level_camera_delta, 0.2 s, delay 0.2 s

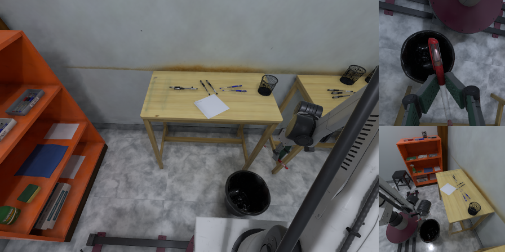R 410 700 357, -15 95 -29, -93 -23 -27, 10. Base. Camera 1449, 0 79 61, 100 0 0

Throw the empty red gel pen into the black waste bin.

R500540500500500500490 B500500500
